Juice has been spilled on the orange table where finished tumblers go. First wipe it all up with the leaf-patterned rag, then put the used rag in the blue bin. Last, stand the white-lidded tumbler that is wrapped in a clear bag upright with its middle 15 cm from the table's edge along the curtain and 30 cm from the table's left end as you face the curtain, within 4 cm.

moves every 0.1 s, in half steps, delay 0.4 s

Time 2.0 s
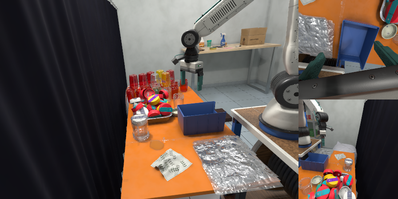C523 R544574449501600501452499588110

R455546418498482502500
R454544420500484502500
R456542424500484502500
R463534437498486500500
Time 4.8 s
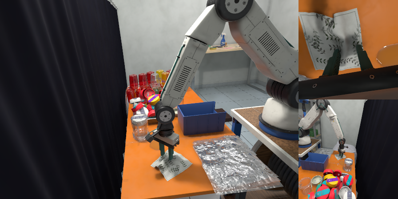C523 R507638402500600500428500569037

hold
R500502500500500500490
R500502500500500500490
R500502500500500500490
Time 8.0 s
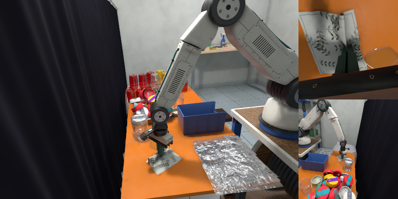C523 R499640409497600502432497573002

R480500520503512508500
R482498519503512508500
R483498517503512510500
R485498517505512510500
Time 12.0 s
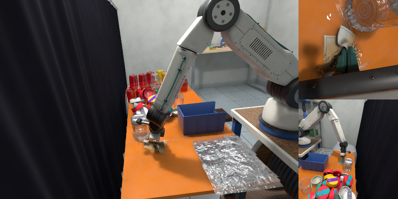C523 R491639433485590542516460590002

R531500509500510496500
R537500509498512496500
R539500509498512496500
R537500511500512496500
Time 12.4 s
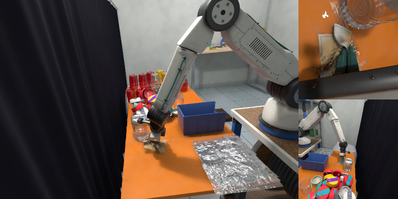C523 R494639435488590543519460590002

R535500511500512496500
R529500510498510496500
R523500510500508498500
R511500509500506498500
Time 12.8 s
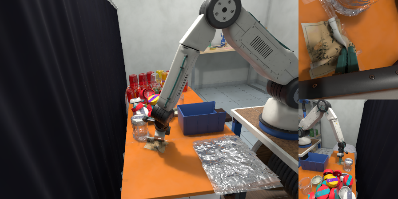C523 R502639437494590543526460588002

R501500506
R493500507502502500500
R487500507504500502500
R481500506504500502500
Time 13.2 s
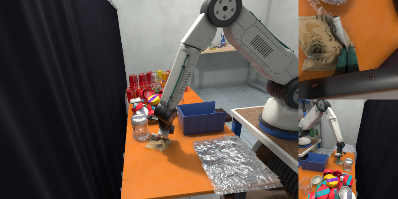C523 R508639439499590543531460586002

R477498506504500502500
R475498506506500502500
R475500506506502502500
R477500506504502502500
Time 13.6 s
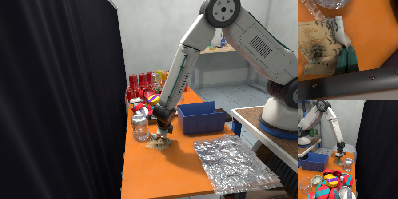C523 R506639441499590544532459585002

R483498507
R491500509
R497500510502500500500
R503500510500502498500
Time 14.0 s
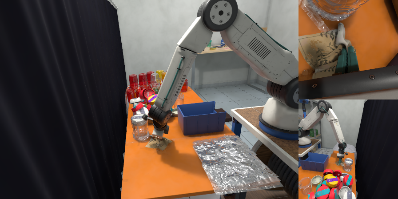C523 R501639442498588547533456583002

R509500513498504496500
R515500515497506494500
R519500514497506492500
R521500514497506492500
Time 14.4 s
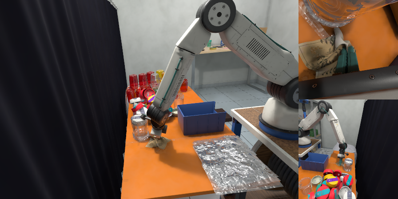C523 R499639444498588548534455583002

R521500516497508492500
R521500516497508492500
R519502516497506494500
hold
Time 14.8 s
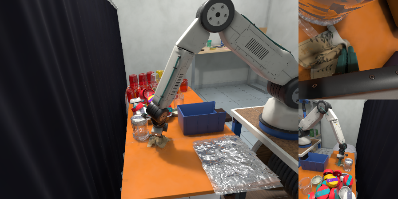C523 R503639447504589546535456583002

R504500502
hold
hold
R503500508498502498500
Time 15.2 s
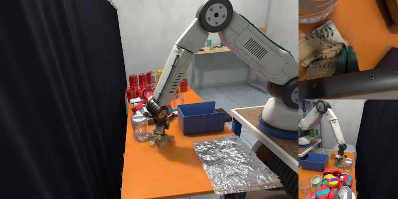C523 R507639450511590543537456582002

R509500515498504496500
R511500517498504496500
R509500515498502496500
R509500517496502498500
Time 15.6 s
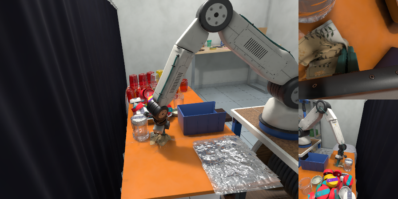C523 R507639451511590543536456582002

R506500519496502498500
R506500519498502498500
R505500516498502498500
R505500516
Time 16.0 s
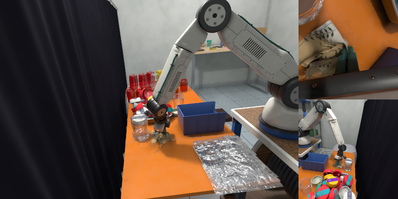C523 R509639454515590541537457582002

R504500518498502500500
R503500518
R501500518498500500500
R501500512
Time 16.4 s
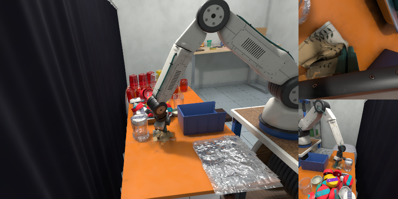C523 R510639458517591538538458583002

hold
hold
R500500498500500500534
hold
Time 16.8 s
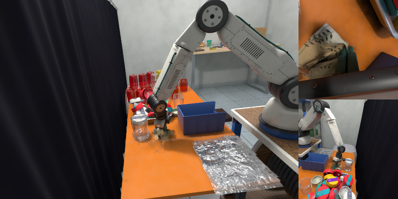C523 R511639462517591537538459583002

hold
hold
hold
hold
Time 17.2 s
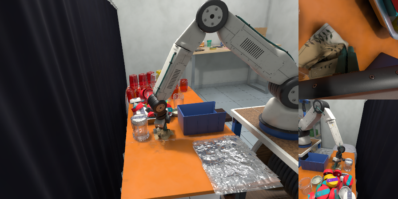C523 R511639462517591537538459583002

R502510500
hold
hold
R500488498494500501500
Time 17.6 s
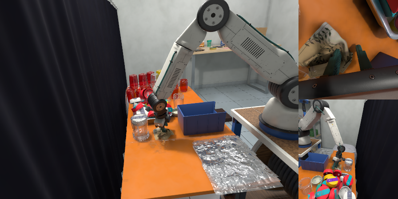C523 R511638462517591537538459583035

R500468494488500505500
R495464488483498509500
R490474477479496510500
R487486469477494512500
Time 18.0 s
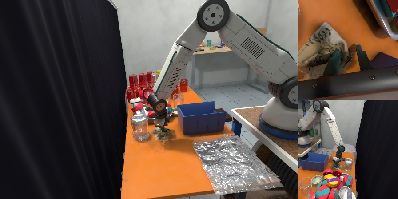C523 R511638462517592536538460584036

R485496465477492514500
R485502463477490514500
R485504465477490514500
R488508473481492510500
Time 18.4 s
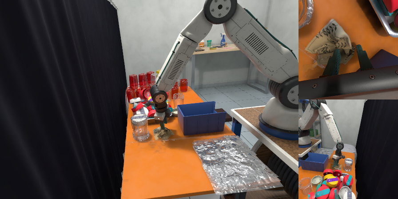C523 R509631458509597523538475589036

R492514481485496507500
R495526486492498505500
R497532492
R498534496
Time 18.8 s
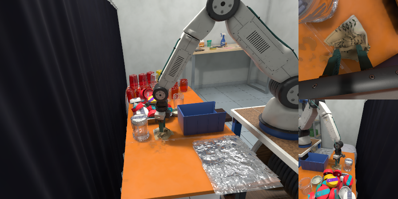C523 R506632450498600507533494594036

R500530500
R500518500
hold
hold
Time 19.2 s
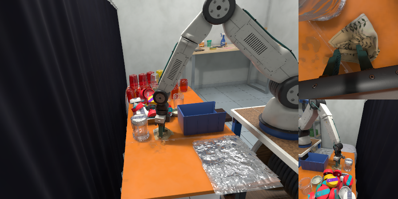C523 R505638448495600502532500595036

R500504500500500500490
R500504500500500500490
R500504500500500500490
hold
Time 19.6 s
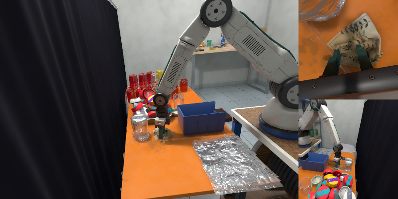C523 R505640448495600501532500595036

R502504500502500500490
R502504500502500500490
R502504500500500500492
R502504500500500498492
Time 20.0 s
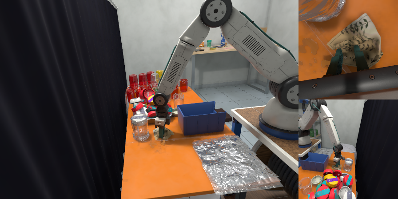C523 R505640448495600501532501595026

R502504500500500498492
hold
hold
R500504500502500500495
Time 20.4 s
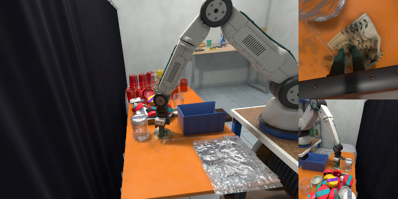C523 R505640448494600501532501595016

hold
R500504500500500500500
hold
hold
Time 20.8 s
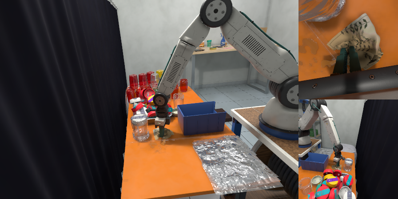C523 R505640448495600501532500595003

R502502496
R503500490
R503500484
R501500482500498500500
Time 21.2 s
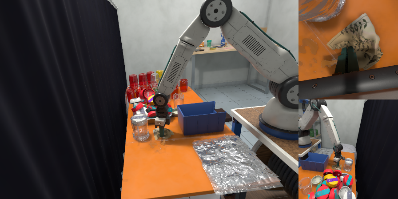C523 R505640448495600502532500595003

R504500480500494500500
R504500478500494498500
R504500476498492498500
R506500474498490498500
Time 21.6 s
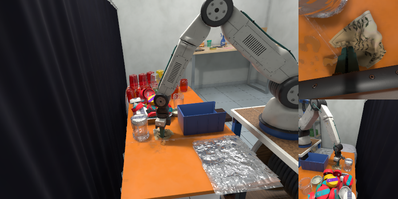C523 R505640445495600502532500595003

R506498472500492498500
R504500472500492498500
R504500474498492498500
R504500476498492498500
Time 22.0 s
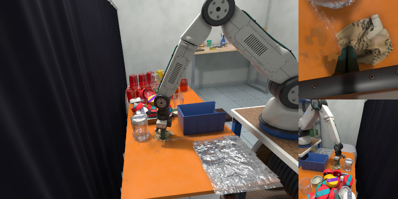C523 R506640441496600501527500596003

R502500476500492500500
R502500476500492498500
R504500476498494498500
R502500476498494498500
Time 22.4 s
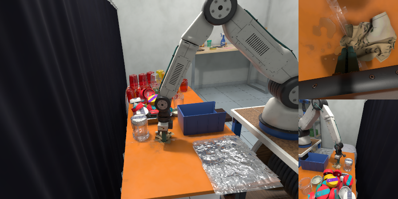C523 R507640435497600501521500598003

R502500478500494498500
R502500480500494498500
R501500486
hold
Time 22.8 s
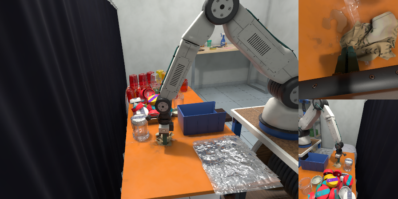C523 R508640429498600500515500599003

hold
hold
R486500499500506500500
R472500496500514500500
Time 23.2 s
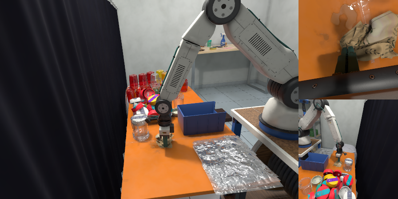C523 R508640426500600500512500599003

R468500495500518500500
R468500495500516500500
R468500495500516500500
R472500494500516500500
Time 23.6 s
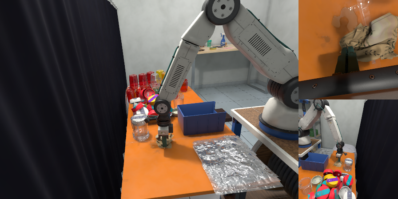C523 R506640425500600500515500599003

R474500494500514500500
R474500494500512500500
R476500494500510500500
R478500494500510502500
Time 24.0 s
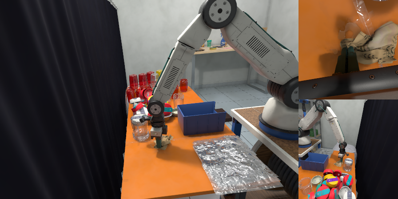C523 R499640424500600500528500596003

R483502493500508500500
R485500493500506500500
R487500493500506500500
R487500493
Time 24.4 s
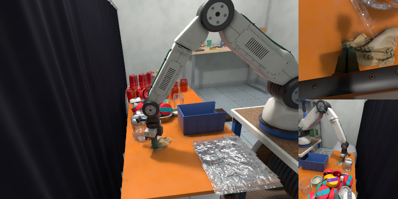C523 R494640423500600500536500593003

R489500491500502500500
R491500491500504500500
R493500489
R493500489
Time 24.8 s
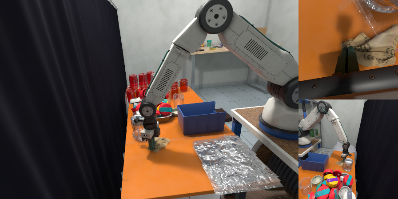C523 R490640421500600500542500591003

R493500489500502500500
R493500489
R495500488
R497500490
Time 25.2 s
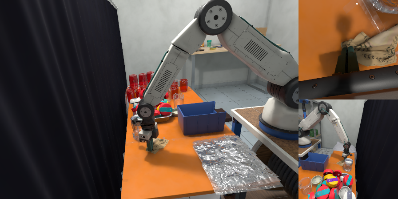C523 R488640419500600500543500590003

R501500490
R505500492500498502500
R511500493500494502500
R517500493498490500500
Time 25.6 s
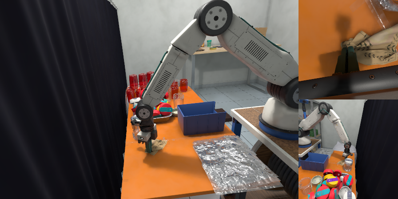C523 R487640417500600500544499590003

R523500494500486498500
R528500496500482500500
R532500497500480500500
R536500497500480500500
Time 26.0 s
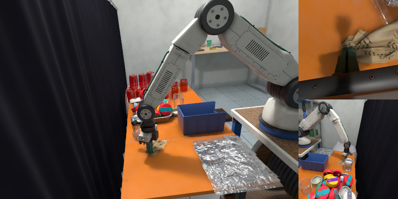C523 R488640415500600500541500591003

R534500497500478500500
R532500497500480498500
R528500496500482498500
R526500496500484500500
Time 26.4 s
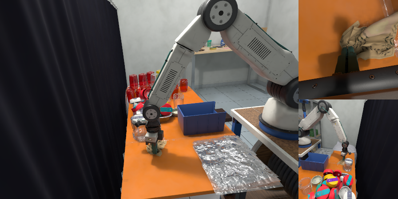C523 R495640414500600500528500596003

R520500496500488500500
R513500493500492500500
R503500492
R495500492500502500500
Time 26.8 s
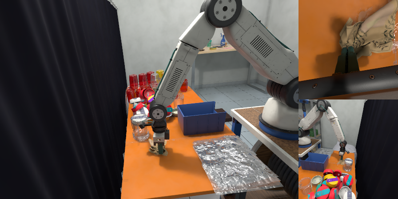C523 R501640413500600500513500599003

R487500491500504500500
R483500489500506500500
R479500488500508500500
R475500488500508500500
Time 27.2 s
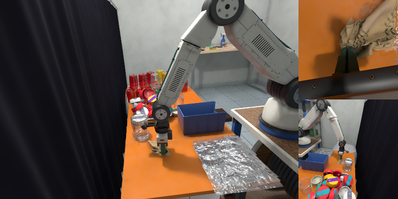C523 R503640412500600500509500600003

R473500490500508500500
R475500490500508500500
R479500488500506500500
R481500488500506500500
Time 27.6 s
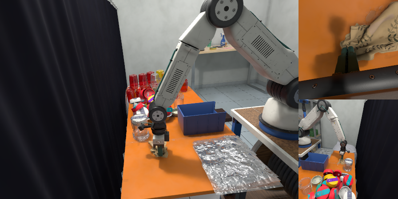C523 R499640409500600500514500599003

R485500489
R493500487498502500500
R501500488
R507500491500498500500
